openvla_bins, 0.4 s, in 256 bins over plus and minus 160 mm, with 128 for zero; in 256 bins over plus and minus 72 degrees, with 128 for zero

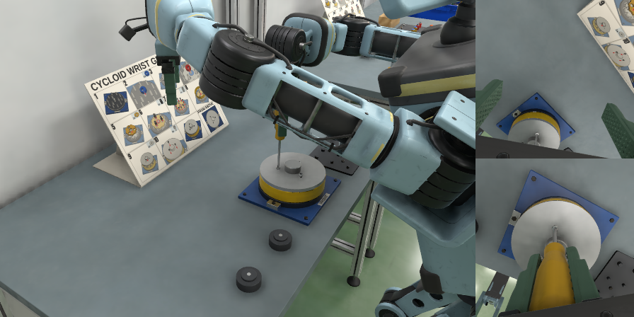R 104 -74 1033, 1 84 55, -12 -54 83, 27. L -144 -158 957, 1 84 55, -7 -54 84, 110. Base. Camera 688, 0 -84 -54

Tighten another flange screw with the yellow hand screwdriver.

128 132 131 128 129 129 1 128 128 128 128 128 128 254 128 128 128
